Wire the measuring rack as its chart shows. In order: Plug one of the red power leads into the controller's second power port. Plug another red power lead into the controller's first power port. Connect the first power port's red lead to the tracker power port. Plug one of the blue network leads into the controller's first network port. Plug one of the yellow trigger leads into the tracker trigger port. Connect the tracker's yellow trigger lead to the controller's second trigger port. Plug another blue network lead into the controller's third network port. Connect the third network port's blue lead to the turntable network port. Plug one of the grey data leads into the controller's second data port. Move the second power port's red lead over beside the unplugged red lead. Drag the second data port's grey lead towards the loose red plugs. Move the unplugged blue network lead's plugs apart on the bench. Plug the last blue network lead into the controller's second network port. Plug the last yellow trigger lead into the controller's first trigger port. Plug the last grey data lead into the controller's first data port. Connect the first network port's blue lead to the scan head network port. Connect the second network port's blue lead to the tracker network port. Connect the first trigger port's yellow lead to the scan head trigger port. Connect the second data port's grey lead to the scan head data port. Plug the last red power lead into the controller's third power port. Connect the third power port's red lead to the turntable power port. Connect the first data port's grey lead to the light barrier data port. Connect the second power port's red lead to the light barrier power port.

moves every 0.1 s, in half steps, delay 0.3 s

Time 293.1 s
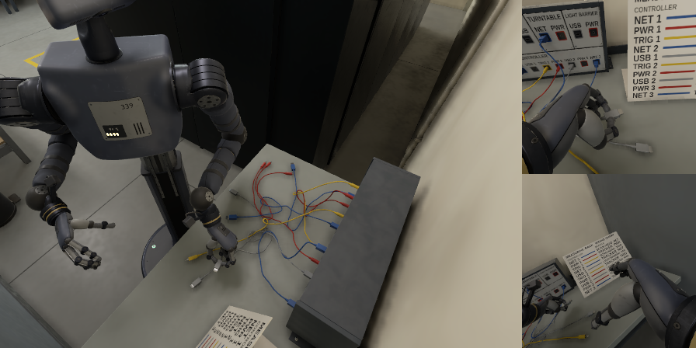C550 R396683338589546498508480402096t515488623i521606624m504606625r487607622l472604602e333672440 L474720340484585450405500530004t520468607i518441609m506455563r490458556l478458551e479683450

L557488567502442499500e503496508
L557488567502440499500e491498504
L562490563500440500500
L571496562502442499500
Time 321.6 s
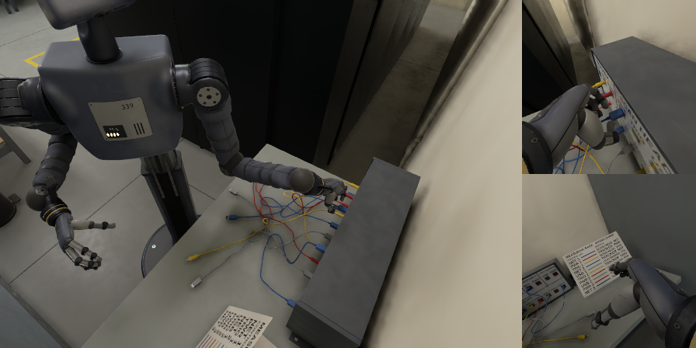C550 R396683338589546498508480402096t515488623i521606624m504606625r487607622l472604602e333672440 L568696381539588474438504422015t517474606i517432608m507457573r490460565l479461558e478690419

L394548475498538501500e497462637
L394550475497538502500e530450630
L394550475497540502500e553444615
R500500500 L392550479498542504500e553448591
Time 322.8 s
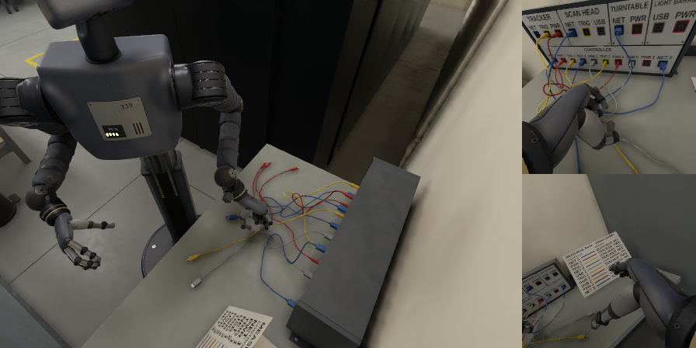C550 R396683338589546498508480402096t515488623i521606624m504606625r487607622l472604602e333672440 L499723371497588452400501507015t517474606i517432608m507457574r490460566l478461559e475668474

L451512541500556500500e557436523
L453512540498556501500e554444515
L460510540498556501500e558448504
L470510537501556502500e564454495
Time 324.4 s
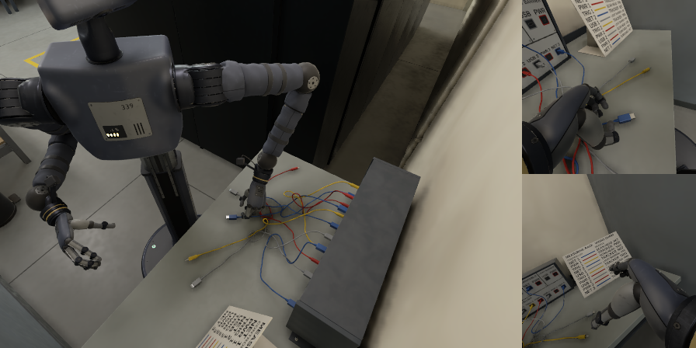C550 R396683338589546498508480402096t515488623i521606624m504606625r487607622l472604602e333672440 L487732396451587492485500599015t517474606i517432608m507457574r490460566l478461559e537625455

L499500498
hold
hold
L497502500
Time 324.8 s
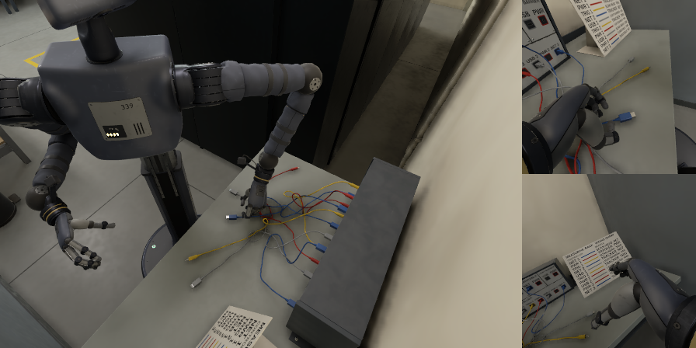C550 R396683338589546498508480402096t515488623i521606624m504606625r487607622l472604602e333672440 L487732397450587493486500599015t517474606i517432608m507457574r490460566l478461559e539624452

L484516495500504500500e490524507
L468532491500508500500e483546510
L463538488500510500500
L468538491500508500500
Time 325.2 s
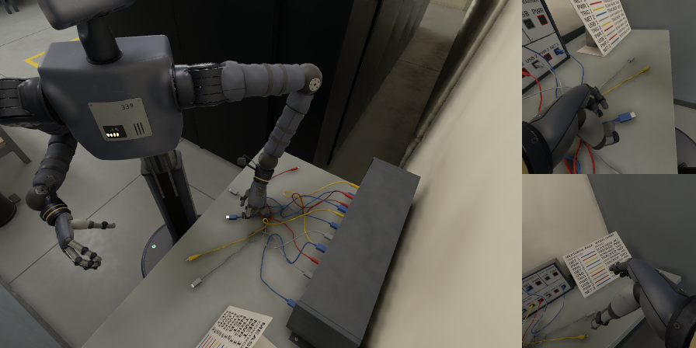C550 R396683338589546498508480402096t515488623i521606624m504606625r487607622l472604602e333672440 L487732396450587493486500599015t517474606i517432608m507457574r490460566l478461559e538624452

L479532496
L487524500502502499500
L494514499
L497504500500500500500
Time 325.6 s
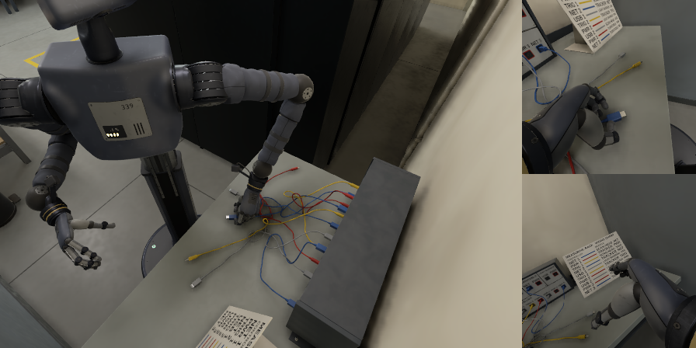C550 R396683338589546498508480402096t515488623i521606624m504606625r487607622l472604602e333672440 L480741394450586496493501600015t517474606i517432608m507457574r490460566l478461559e534635455

L500500500
Lt500496500i500504500
Lt500495500i500505500
hold
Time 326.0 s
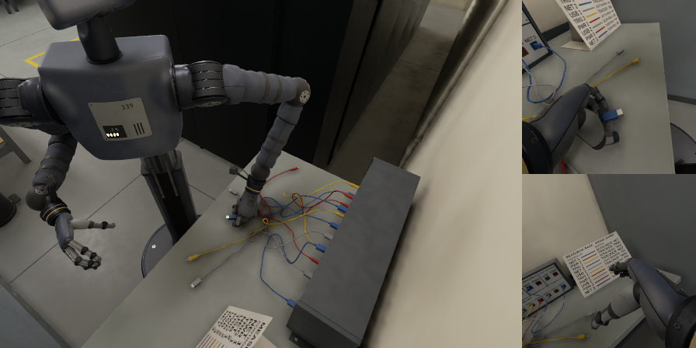C550 R396683338589546498508480402096t515488623i521606624m504606625r487607622l472604602e333672440 L478743394450587497493500600015t517474606i517432608m507457574r490460566l478461559e532639456

Li501505500
Li501505500
Lt501499500i501505500
Lt501501500i500501500
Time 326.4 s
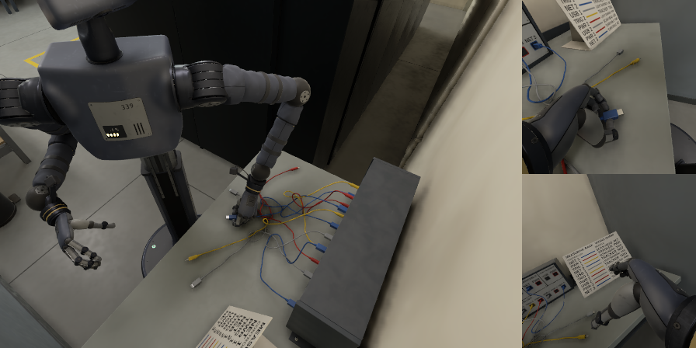C550 R396683338589546498508480402096t515488623i521606624m504606625r487607622l472604602e333672440 L479743394450587497493500600008t517470606i518436608m507457574r490460566l478461559e532639455

Lt501492496i501508495m500500498r500500499l500500499
Lt502482491i503516490m500500497r500500497l501500497
Lt503476486i505520485m500500497
Lm500500497r500500497l501499497
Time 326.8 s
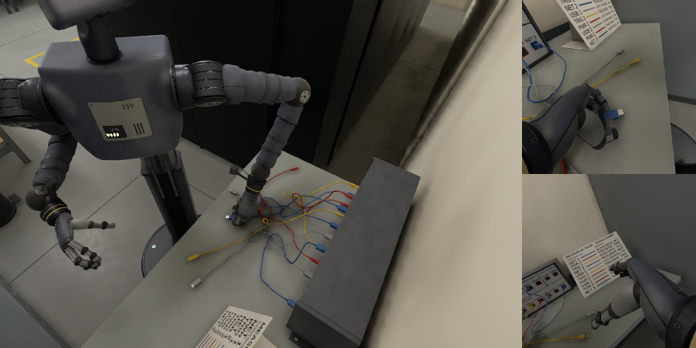C550 R396683338589546498508480402096t515488623i521606624m504606625r487607622l472604602e333672440 L479743394450587497493500600006t518470607i518440608m507457574r490460566l478461559e532639456

Lt502476485i505523484m500500497r500500497l501499498
Lm500500497l501500498
Lm500500497r500500497l500500498
hold
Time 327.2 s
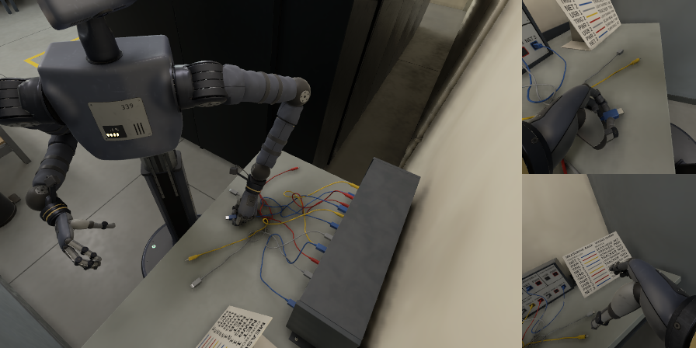C550 R396683338589546498508480402096t515488623i521606624m504606625r487607622l472604602e333672440 L479743394450587497493500600004t519468606i518440608m507457570r490460562l479460556e532639456

Lt501476484m500500497r500499497l500500498
Le491504512
Lm500500497r500499498l500499498e482506523
Le481506524
Le481508522
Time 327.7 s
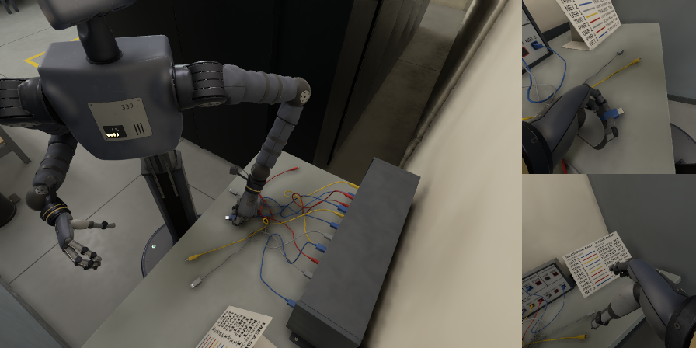C550 R396683338589546498508480402096t515488623i521606624m504606625r487607622l472604602e333672440 L479743394450587497493500600004t519467607i518440608m507457567r490460559l479460554e532639455

Li505524483m500499499r500499499l500499499e484506519
Le486506515
Le488504514
Li505524482m500499500r500498499
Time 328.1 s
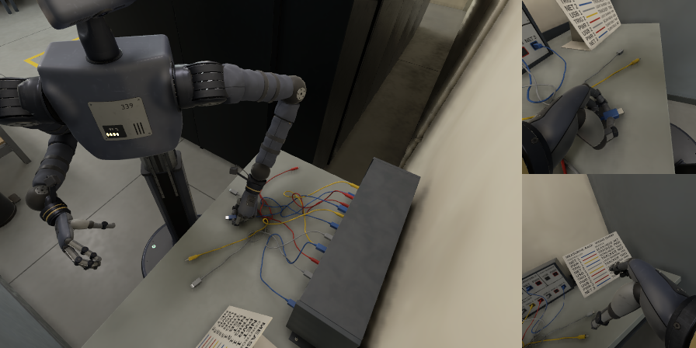C550 R396683338589546498508480402096t515488623i521606624m504606625r487607622l472604602e333672440 L479743394450587496493500600004t519467607i518440608m507457564r490459557l478459552e529640460

Le490504510
hold
Le488504511
hold
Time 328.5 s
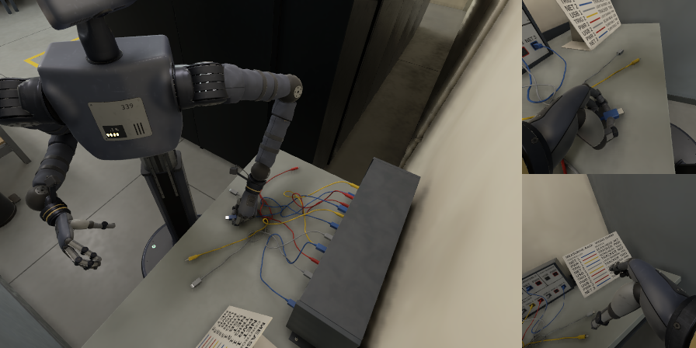C550 R396683338589546498508480402096t515488623i521606624m504606625r487607622l472604602e333672440 L479743394450587496493500600004t519467607i518440609m507456563r490458556l478458551e526641463

Le490504510
hold
Le488504511
L500496500
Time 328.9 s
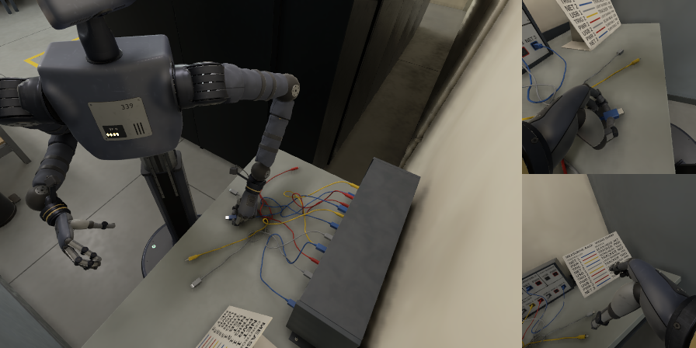C550 R396683338589546498508480402096t515488623i521606624m504606625r487607622l472604602e333672440 L479743394450587496493500600005t519467607i519440609m507455563r490457556l478458551e524641465

L497474500500496500500
L495450494500486500500
L488448487500470500500
L484458482500454500500
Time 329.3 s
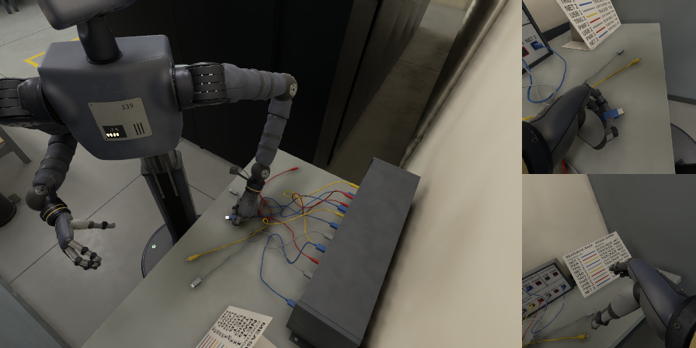C550 R396683338589546498508480402096t515488623i521606624m504606625r487607622l472604602e333672440 L479743394450587497493500600005t519467607i519440609m507455563r490457556l478458551e522642467

L489464478500446500500e404514569
L498468477500446500500e397520557
L510472473499446498500e392526546
L518478471500444500500e389532535
